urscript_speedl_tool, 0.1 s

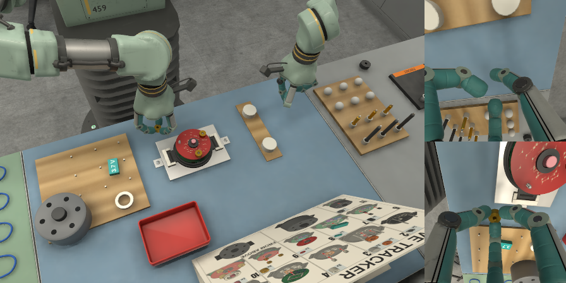R -82 643 418, 0 100 0, -3 0 -100, 14, tips 0 -15 147, 12 8 146, -13 8 146. L 258 641 534, 1 100 0, -69 1 72, 9, tips 0 0 147, 16 -10 108, -16 -10 109. Base. Camera 721, 7 86 51, 100 -8 0

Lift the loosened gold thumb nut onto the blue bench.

speedl(in_tool([-0.113, -0.002, 0.053, -0.01, 0.00, 2.03]), a=5) # right
rq_move(255) # right
set_thumb([0.000, 0.000, 0.000]) # right
set_index([0.000, 0.000, 0.000]) # right
set_middle([0.000, 0.000, 0.000]) # right
speedl(in_tool([0.000, 0.000, 0.000, 0.00, 0.00, 0.00]), a=5) # left
rq_move(238) # left
set_thumb([0.000, 0.000, 0.000]) # left
set_index([0.000, 0.000, 0.000]) # left
set_middle([0.000, 0.000, 0.000]) # left
set_base([0.000, 0.000, 0.00])
